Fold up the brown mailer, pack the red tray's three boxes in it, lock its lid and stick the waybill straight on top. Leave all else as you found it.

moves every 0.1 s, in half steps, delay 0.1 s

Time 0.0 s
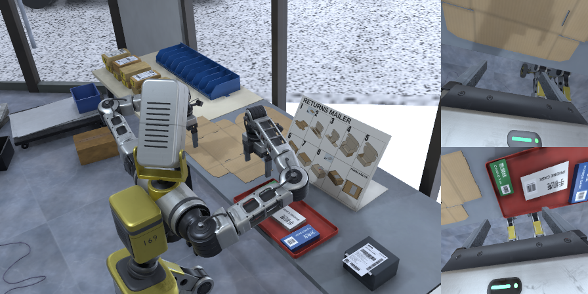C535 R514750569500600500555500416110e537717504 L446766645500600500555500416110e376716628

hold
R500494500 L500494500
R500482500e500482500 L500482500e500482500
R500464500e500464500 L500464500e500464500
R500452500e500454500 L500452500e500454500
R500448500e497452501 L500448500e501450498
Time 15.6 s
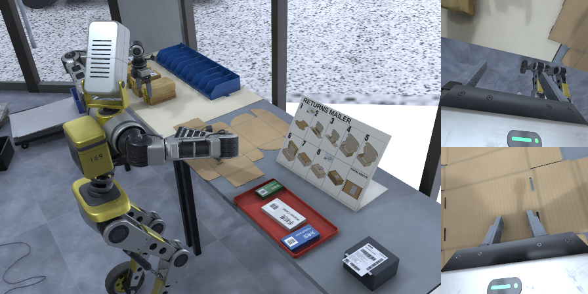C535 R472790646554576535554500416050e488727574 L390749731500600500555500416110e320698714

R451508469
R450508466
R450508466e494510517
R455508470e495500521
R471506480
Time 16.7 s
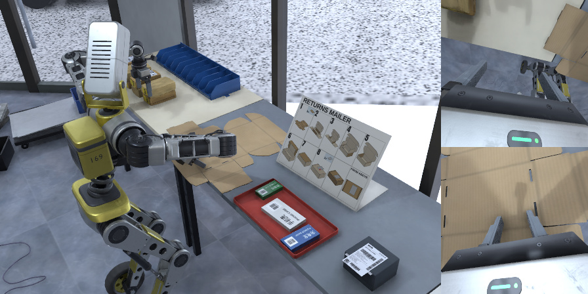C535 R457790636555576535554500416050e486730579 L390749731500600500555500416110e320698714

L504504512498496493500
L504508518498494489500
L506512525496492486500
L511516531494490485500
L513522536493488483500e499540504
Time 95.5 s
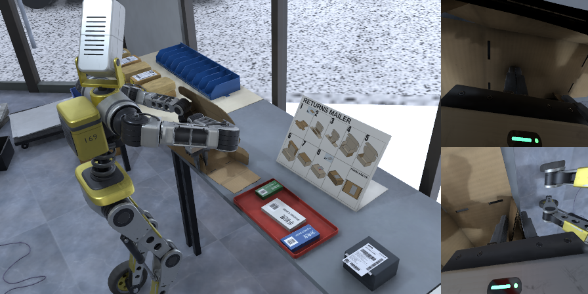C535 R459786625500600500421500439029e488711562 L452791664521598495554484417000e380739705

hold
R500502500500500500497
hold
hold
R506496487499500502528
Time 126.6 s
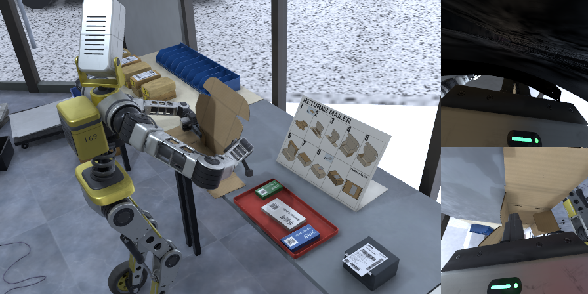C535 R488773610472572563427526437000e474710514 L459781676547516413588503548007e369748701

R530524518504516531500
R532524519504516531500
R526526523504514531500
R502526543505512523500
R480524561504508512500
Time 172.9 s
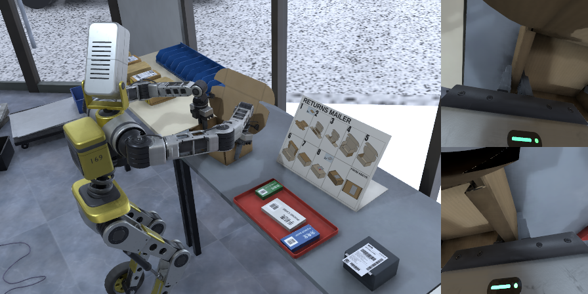C535 R493789640474594477566500425012e485726585 L459782688500600500566500425013e392738712

hold
L499502502500500500496
L499502502500500500509
L499506502
L499508502
L499512502e499498504
L499516502
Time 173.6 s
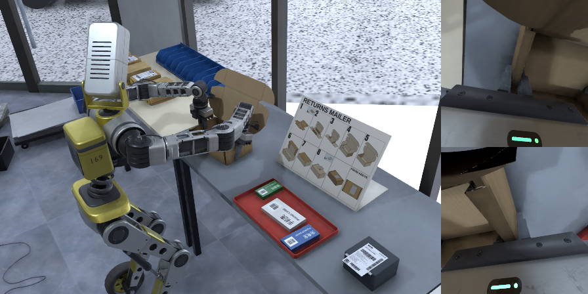C535 R493789639474594477566500425012e484726585 L459783688501600500566500425013e392738712

L499514502
hold
hold
L499508502
L499508502502500501514
L501506503510500491506
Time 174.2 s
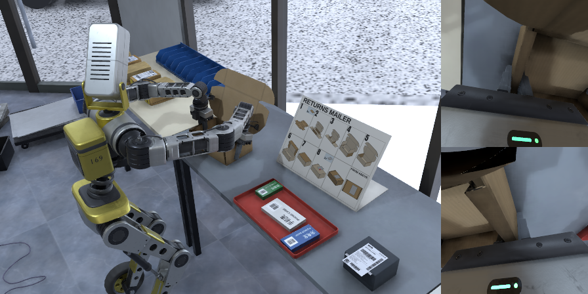C535 R493789639474594477566500425012e485726585 L459784688501600500566499425013e392738713

L503504503517500480496
L506504502521500475500
L506510502523500474486
L503514503523500474500
L503514503521500475500
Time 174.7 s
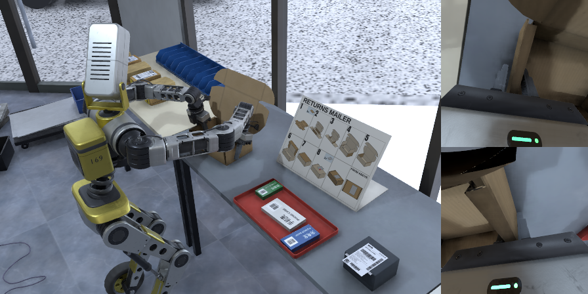C535 R493789639474594477566500425012e485726585 L460786688517597515566500425027e387739714

L501514503513500486500
L499518502
L501518503500500500500
L501516503
L499512502
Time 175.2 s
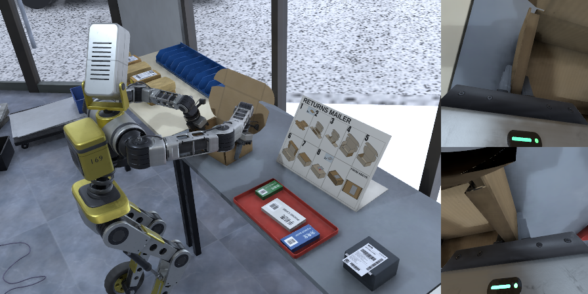C535 R493789639474594477566500425012e485726585 L460789689528593525566500425013e385742715

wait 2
L499512502
L499516502
hold
L499514502502500501517
L501506503
L499494502499500502511
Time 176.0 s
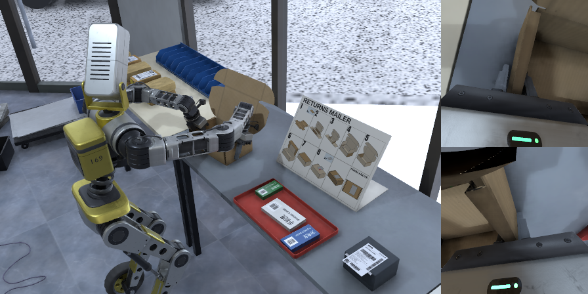C535 R493789639474594477566500425012e485726585 L460790689528593525566500425031e385742715

L498466499490500511500
L497436497482500521505e520460503
L496420494479500525500
L492420491477500526500
L491430490477500526500e527460494
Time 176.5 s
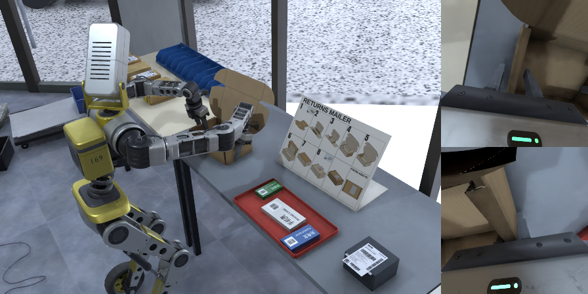C535 R493789639474594477566500425012e485726585 L459776688514598512567500425041e388735715

L492444493480500523500e522452497
L497468497489500515500
L501490498496500505500
hold
hold
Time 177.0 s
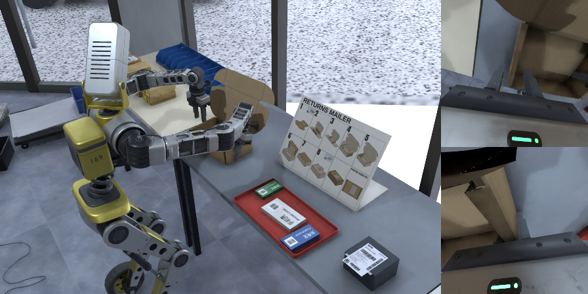C535 R493789639474594477566500425012e484726585 L457766686500600500566500425041e393727714

R499506496 L495494509488490504500e489482509
R497502495 L491484514477480507505
R497502497 L490478518472476507500
R497502497497502503500 L487480513472476507504
R492502491497504503500 L489480513472476507500
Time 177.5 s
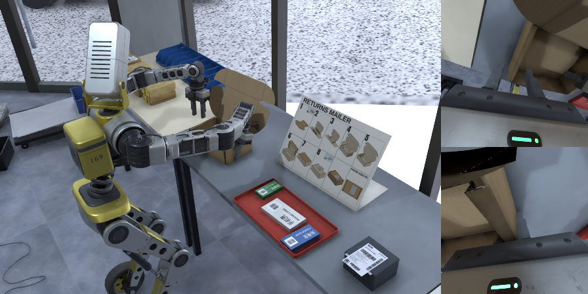C535 R493789639473593476566500425012e484725585 L455762689497599484576492436046e390725716

R487502483 L489478513472476507500
R479502474497506501500 L489478515472476507500
R473502468497510501500 L489478515472474507500
R469502462497510503500 L489478513472476509505
R465502461499510504500 L491478514472476509504
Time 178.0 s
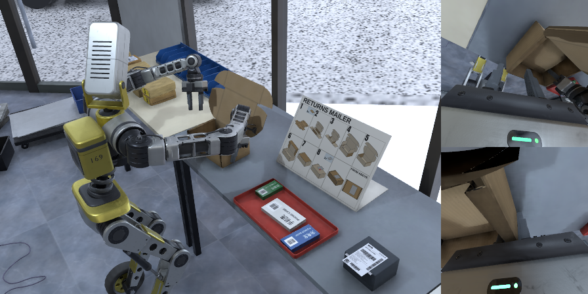C535 R488789634472593478562500421012e487725578 L452756693497591458590484459045e385726718

R464502463499510504500 L493476515472476507500e482498509
R467502466499510504500 L491476514472476507500
R474502472497508503500 L492474516474476508500
R480504478497506503500 L494476517474476508503
R487508487 L501476515472476507500
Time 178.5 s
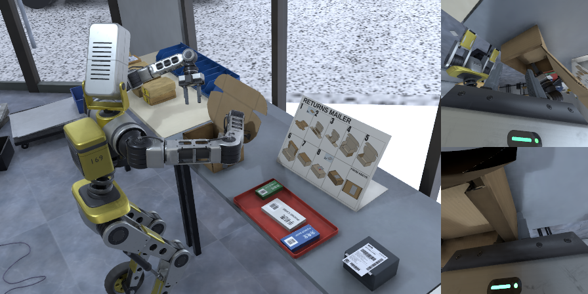C535 R480788625470593480555500416012e489726566 L450749697503577436597483484049e380727720

R494512494 L510476514472476507503
L518476515472476507500
L523476514472476507500
L522476516472476507500
L522476516472476507504
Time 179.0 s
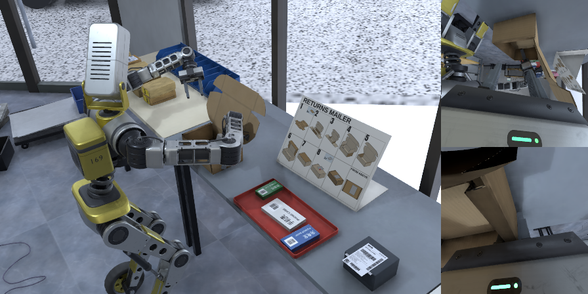C535 R480789624471594481554500416012e489726564 L453743701515558420599489510053e380728720

L524476517472476507500
L524474517472476507500
L524474517472476507500
L526476517472476507504
L525476519472476507500
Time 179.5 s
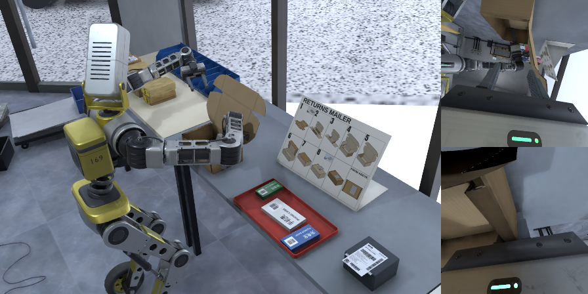C535 R480789624471594481554500416012e489726564 L459736705530538412594502533061e381730720

L527474520472476507503
L531474521472474507500
L533474520472474507503
L535474520472476507500
L535476520472476507503
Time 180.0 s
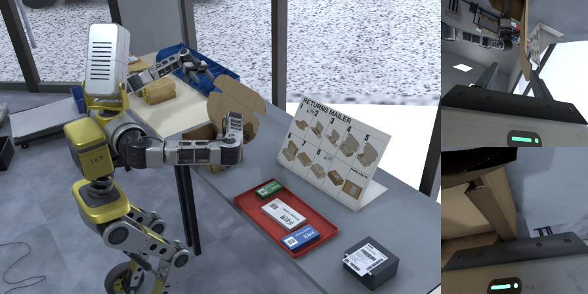C535 R480789624471594481554500416012e489726564 L467728711549517414583520551067e381732719

L537476523472476507500
L533478522475478506500e504516495
L521488513484486505500
hold
hold
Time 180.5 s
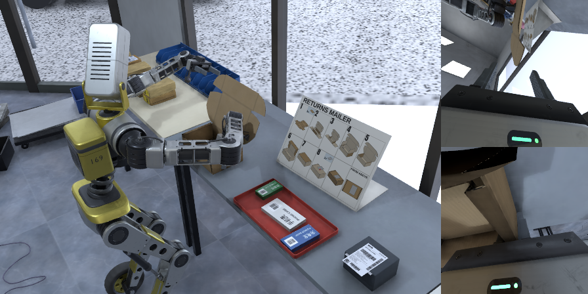C535 R480789624471594481554500416012e489726564 L474723715562504422572536559070e382735718

hold
R497506497496500505514 L520504484496506501490
R497500497497500503507 L537506466491512503480
R497496497504500495500 L545506454492514504500
R497490497512500483500 L539502454495510503490
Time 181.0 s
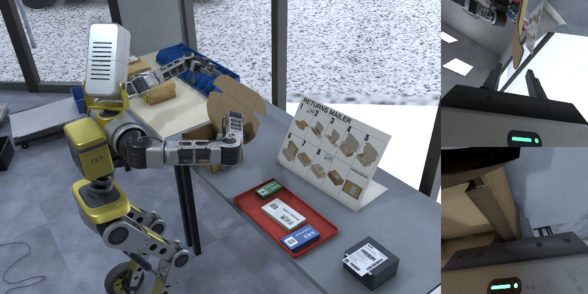C535 R479789624471594481554500416019e489726564 L479724711557501418575539553050e387734716

R496486499517500474500e503476465 L537500451497506501500
R498486499518500470492 L532500454500502500472
R499490497518500470500 L520500471500500500500
R497492497517500474500
R496494501512500483500
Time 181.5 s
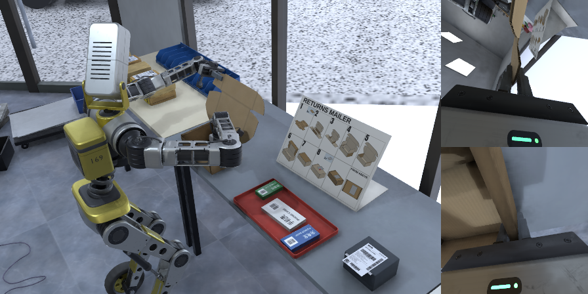C535 R479786623495600497554500416013e490722555 L487724700554500416577541550012e395734711

L500502500
hold
R500500500500498500497 L500500500500500500488
R500500500500498500497
R500500500500500500497
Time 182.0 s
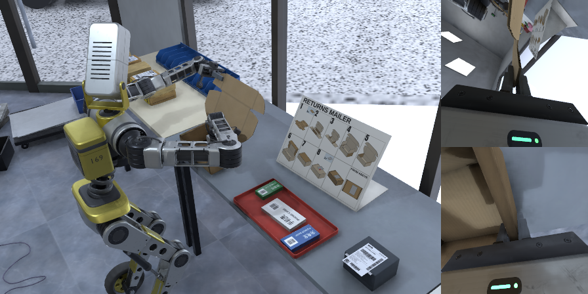C535 R478785623500600500554500416013e490721553 L487724700554500416577541549003e395734711

R500500500502500501497
R500500500502500501497
R500502500502498501497
R500504500500498500497
R498504499500500500497
R498502499501500498497
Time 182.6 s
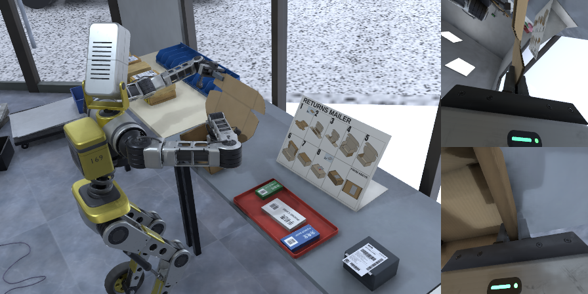C535 R478786624500600499554500416013e490721553 L487724700554500416577541549003e395734711

R501502498503500499497
hold
hold
R500506500496500507500 L497510501501498496500
R502510501491500514500 L496518499502498494500
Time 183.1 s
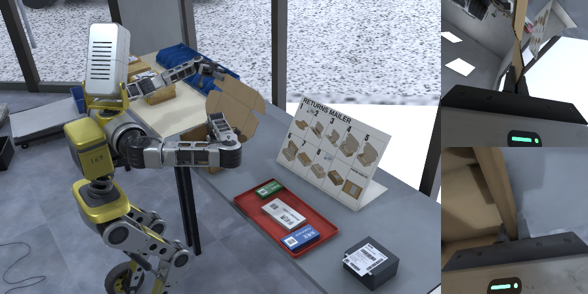C535 R478786624499600500554500416013e490722553 L487725700554501416577541549003e395734711

R502512501 L496516501
R500510500499500502500 L498506499501500496500
L495502496507500485500
L489500494515500473500
L487500494519500468500
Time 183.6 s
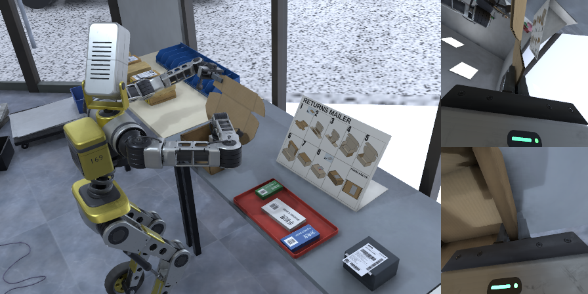C535 R479787624494600496555500416013e490723555 L485726699554501416581528552003e393737712

L485500493520500467500
L485502493520500465500
L485504493520500465500
L485504493520500467500
L485504493520500467500
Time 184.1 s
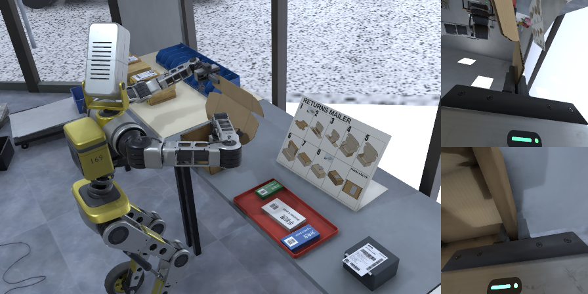C535 R479787624494600496555500416013e490723555 L482725697554501416584497554003e389740713

L485506493520500465500
L485506493520500465500
L485506493520502467500
L485508493520502467500e485512501
L485508493520502467500
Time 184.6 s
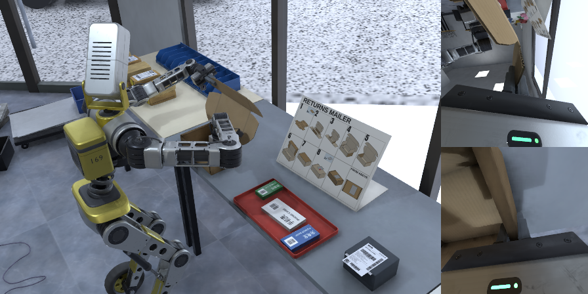C535 R479787624494600496555500416013e490723555 L478726695555501416578463550003e385745713

L485508493520502465500
L487510494520502465500
L487510496520502467500
L487508496520502467500
L489508496520502467500
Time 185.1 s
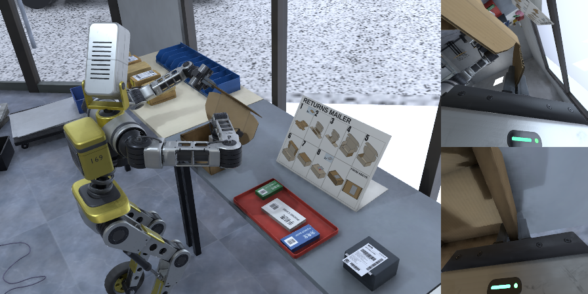C535 R479787624494600496554500416013e490723555 L475728692555501416563433540003e381748713

L491510497520502465500
L491510497520502465500
L491510497520502465500
L491510497520502465500
L492510499520502467500
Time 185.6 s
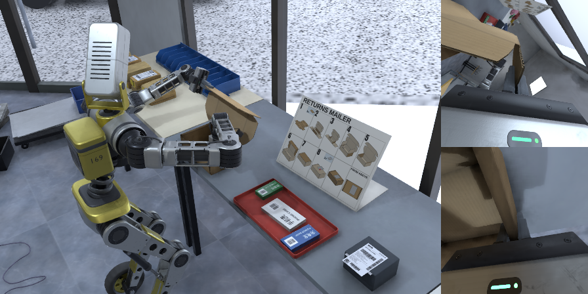C535 R478787624494600496554500416013e490723555 L473731691555501416540412525003e379753712

L494508500520502467500
L496510501520502467500e497508497
L496510501520500467500
L497510503520500467500
L499510504522500467500
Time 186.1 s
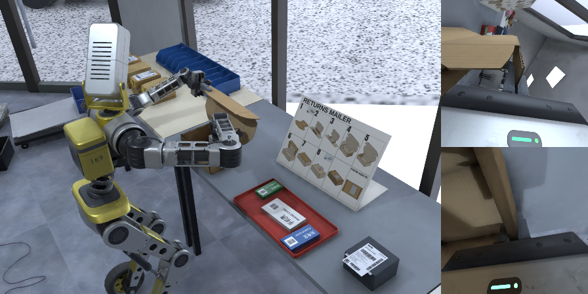C535 R478787624494600496554500416013e490723555 L471734690555500416513401508003e378756710

L501510504522500467500
L501510504520500467500
L501508504520500467500
L502508507520500467500
L502508507520500467500
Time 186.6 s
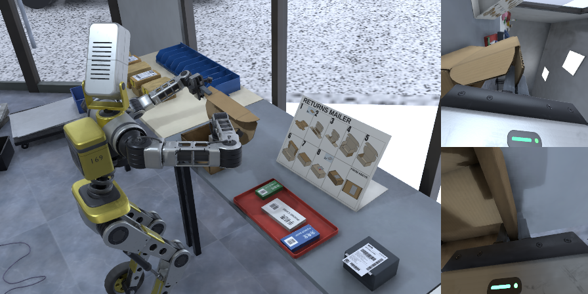C535 R478787624494600497554501416013e490723555 L471738690554501416486402490003e379759708

L504508508520498467500
L504506508520498467500
L504506508520498467500
L505506510520498467500
L505506510520500467500
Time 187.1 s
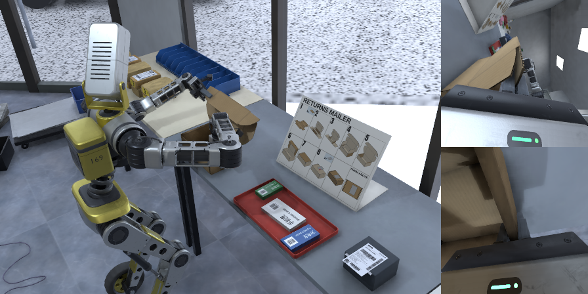C535 R478787624494600497554501416013e490723555 L472741690554501416460413473003e380761706

L507506511520500467500
L507506511520498467500
L507504511520498467500
L507502511518500470500
L505500510511500480500
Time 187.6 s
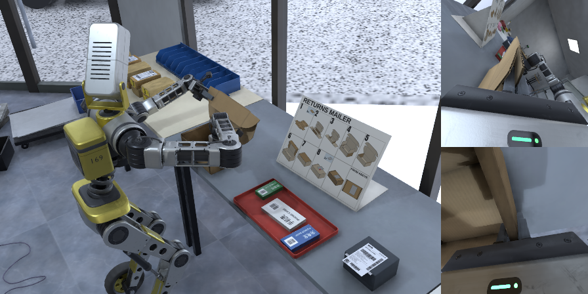C535 R478787624494600497554501416013e490723555 L474744692554500416438433460003e383762704

hold
L500494506501498496500
hold
hold
L498492506492500510500e493492508
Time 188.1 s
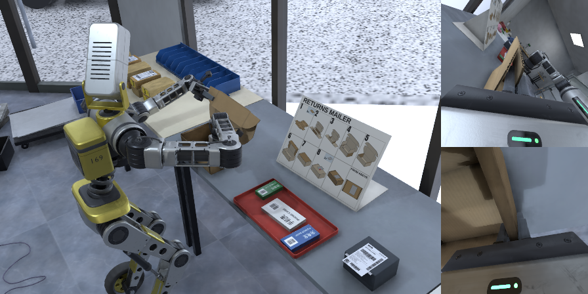C535 R478787624494600497554501416013e490723555 L475744692554501416435437458003e384761704

L496488505483500524500
L495486503479498531500
L495484503479500531500
L497484503479500531500
L497484503479500531500
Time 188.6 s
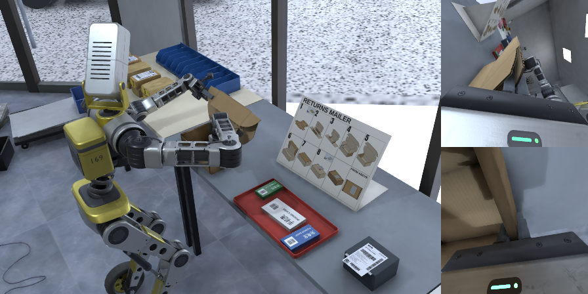C535 R478787624494600497554501416013e490723555 L474742691554500416452418469003e382760705

L497484503479500531500
L499484504479500531500
L499484504478500533500
L500484506478500533500
L500484506479498531500
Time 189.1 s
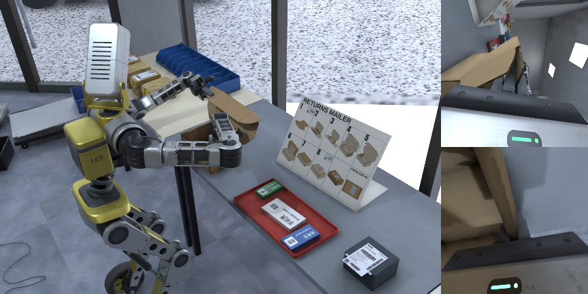C535 R478787624493600497554501416013e490723555 L473739691554501416480403486003e381759707

L503484505477498530500
L504484506477500530500
L504484506479500531500e501484511
L504484508478498533500
L504484508478498533500
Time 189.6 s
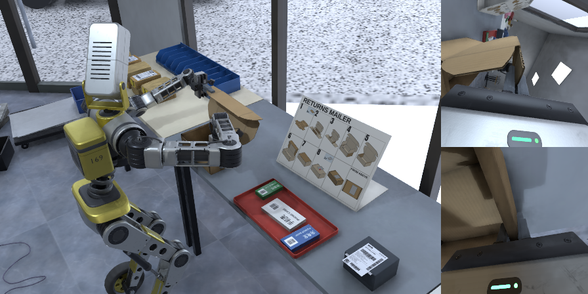C535 R478787624493600496554501416013e490723555 L474736692554501416510401506003e381756709

L508486509479498531500
L508486507480500529500
L506490506485500518500
hold
hold
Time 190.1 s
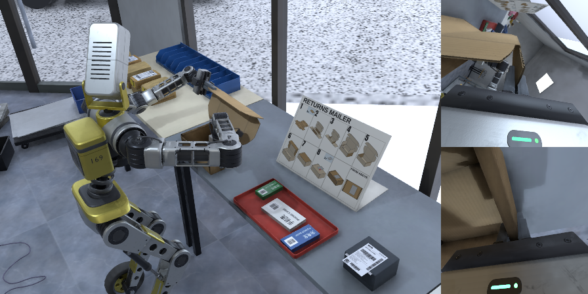C535 R478787624493600496554501416013e490723555 L476733693554500416533408521003e383753710

hold
R501506496498498499537
R501504496 L501500503
R501502498
R499496502
R499494502
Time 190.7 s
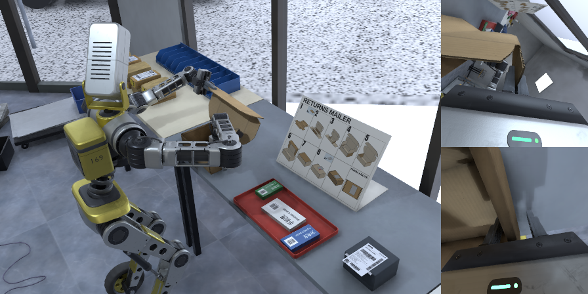C535 R478788624494600495555500416050e490723555 L476733693554500416533408521003e383753710

R500494500
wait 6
L501500498
hold
hold
L500500500
R500494500
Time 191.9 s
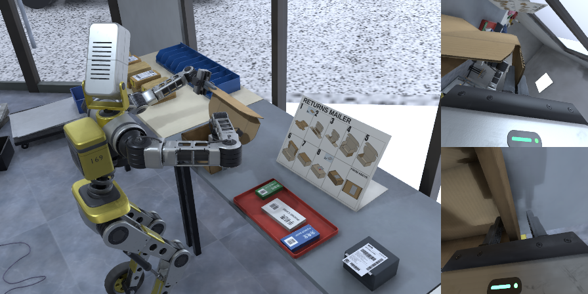C535 R478787624494600495555500416050e490722555 L476733693554500416533408521003e383753710

R500464500
R501430503
R501414503
R503416497500502500510
R520440473501514496500
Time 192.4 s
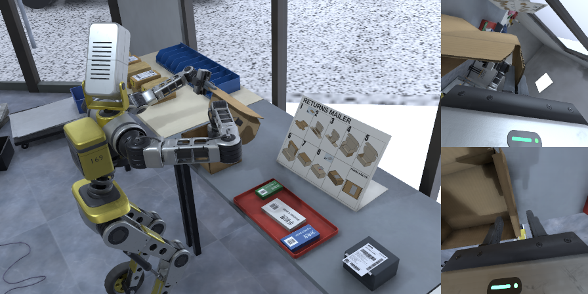C535 R479772624494600496555500416050e490717555 L476733693554500416533408521003e383753710

R538466450504526493512
R549480436505532491500e488486422
R549482436503534492504
R546492438502534494500
R544502439501534498504
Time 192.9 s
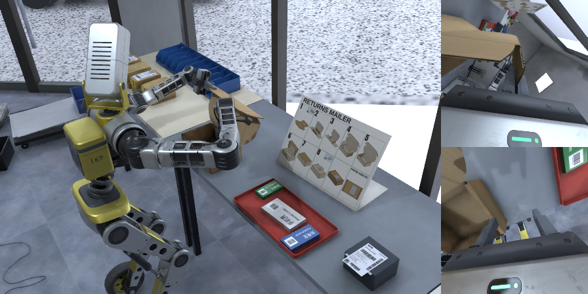C535 R489763610500600500532500405074e488712540 L476733693554500416533408521003e383753710

R543508441500536500500
R543508441500536500504
R543508441498534499500
R543508441498534499503
R543508441500534500500
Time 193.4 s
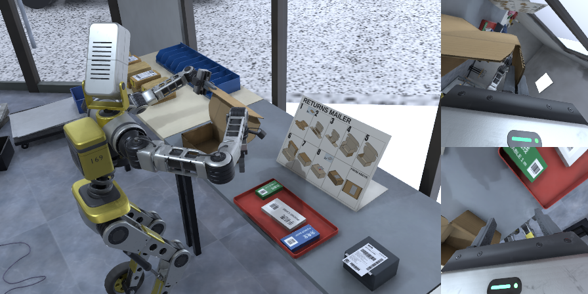C535 R501765594500600500499500400085e483714525 L476733693554500416533408521003e383753710

R543508441500534500504
R543508441500534500500
R543508441500534500504
R543508441500536500500
R543508443498536499504
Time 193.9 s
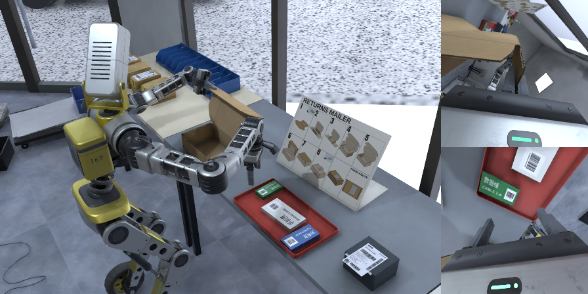C535 R513768578500600500467500405093e477716516 L476733693554500416533408521003e383753710

R543508443498534499500
R543508441500534500504
R545508441500534500500e487496487
R545508441500534500503
R543508443499534497500
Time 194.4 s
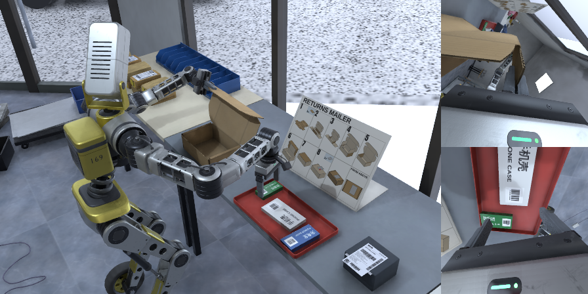C535 R525770562499600500439500421104e474716511 L476733693554500416533408521003e383753710

R541514442498534499500
R538528443500530500500
R535542446500522500500
R520532465500512500500
hold
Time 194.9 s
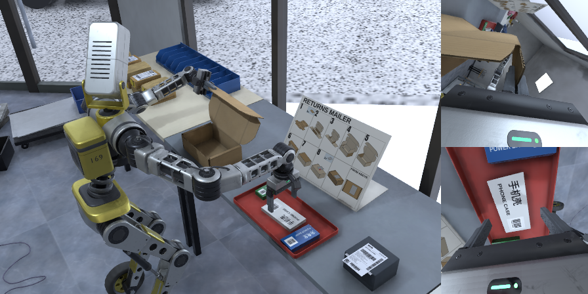C535 R535777547499600500420499440104e473717510 L476733693554500416533408521003e383752710

R500500500499500497500
hold
hold
R501518504
R501536504
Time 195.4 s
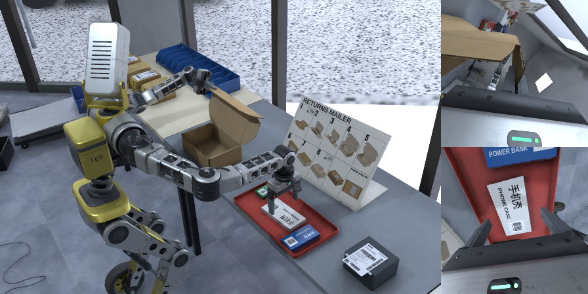C535 R535777547500600500420500440104e473718510 L476733693554500416533408521003e383752710

R501544504
R500544506
R500542506
R500540506
R499524504
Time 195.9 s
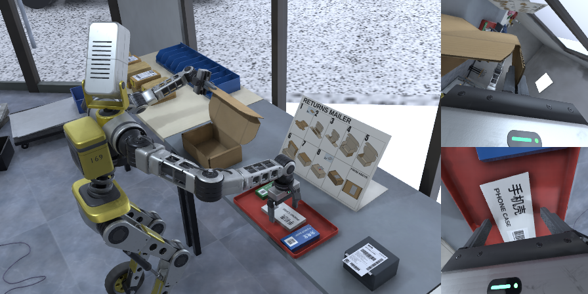C535 R535789548500600500420500440104e474720512 L476733693554500416533408521003e383752710

R499508502
hold
R500500500500498500469
hold
hold
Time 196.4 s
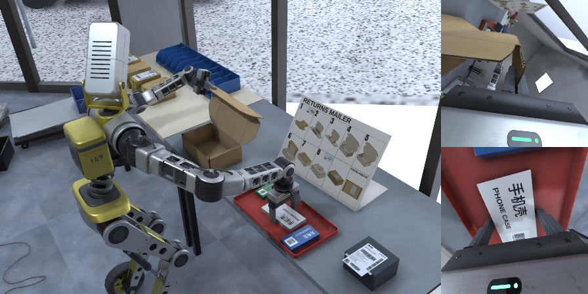C535 R535791549500600500420500439079e475721512 L476733693554500416533408521003e383752710

hold
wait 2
R496468507
R488436517500502500500
R475432536
R464448551
